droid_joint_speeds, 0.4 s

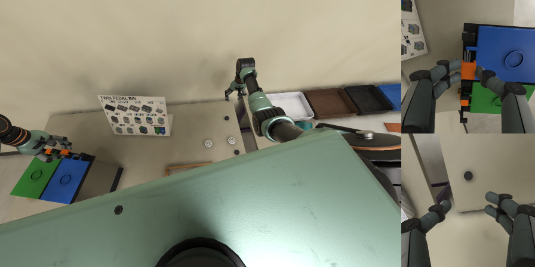R joints 35 15 56 12 -92 -83, 589 -372 244, 1 0 -100, 26 97 0, 51, tips 0 -35 145, 12 34 146, -12 33 146. L joints 6 58 97 59 -99 -17, 435 502 369, 0 0 -100, -92 39 0, 17, tips 0 17 146, 12 -17 146, -12 -16 146. Torso joints 943. Base. Camera 112 -17 922, 40 -11 -91, -27 -96 0

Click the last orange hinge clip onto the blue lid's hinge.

[0.00, 0.00, 0.00, 0.00, 0.00, 0.00, 0.59, 0.000, 0.000, 0.000, 0.000, 0.000, 0.000, 0.000, 0.000, 0.000, 0.00, -0.03, -0.01, -0.03, 0.01, -0.01, 0.98, 0.000, 0.000, 0.000, 0.000, 0.000, 0.000, 0.000, 0.000, 0.000, 0.000, 0.000, 0.000, 0.000]
